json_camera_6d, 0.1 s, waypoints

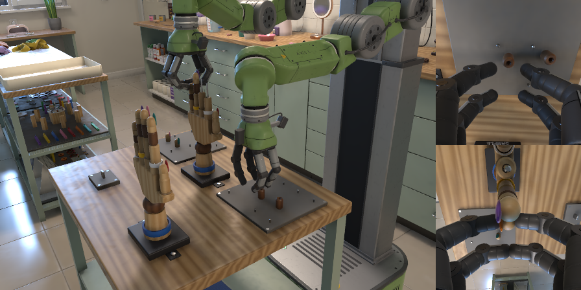R -76 -143 981, 0 93 36, -83 21 -52, 12, tips 18 -14 130, 18 13 130, -18 7 127, -18 -6 127. L 85 80 865, 5 91 40, 55 31 -77, 26, tips 18 21 147, 18 -21 147, -18 -20 146, -18 20 146. Base. Camera 1269, -5 -91 -40
{"right": {"position": [-0.076, -0.143, 0.981], "rotation": [0.559, 0.298, -0.773, -0.829, 0.206, -0.520], "gripper": 0.012, "thumb": [0.018, -0.014, 0.130], "index": [0.018, 0.013, 0.130], "middle": [-0.018, 0.007, 0.127], "ring": [-0.018, -0.006, 0.127]}, "left": {"position": [0.085, 0.080, 0.865], "rotation": [0.831, -0.261, 0.491, 0.554, 0.313, -0.771], "gripper": 0.026, "thumb": [0.018, 0.021, 0.147], "index": [0.018, -0.021, 0.147], "middle": [-0.018, -0.020, 0.146], "ring": [-0.018, 0.020, 0.146]}, "base": [0.000, 0.000, 0.000]}

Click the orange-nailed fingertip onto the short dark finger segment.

{"right": {"position": [-0.075, -0.141, 0.979], "rotation": [0.560, 0.311, -0.768, -0.828, 0.204, -0.522], "gripper": 0.017, "thumb": [0.018, -0.016, 0.130], "index": [0.018, 0.015, 0.130], "middle": [-0.018, 0.011, 0.127], "ring": [-0.018, -0.010, 0.127]}, "left": {"position": [0.084, 0.081, 0.865], "rotation": [0.836, -0.257, 0.485, 0.547, 0.318, -0.774], "gripper": 0.025, "thumb": [0.018, 0.020, 0.147], "index": [0.018, -0.020, 0.147], "middle": [-0.018, -0.020, 0.146], "ring": [-0.018, 0.019, 0.146]}, "base": [0.000, 0.000, 0.000]}
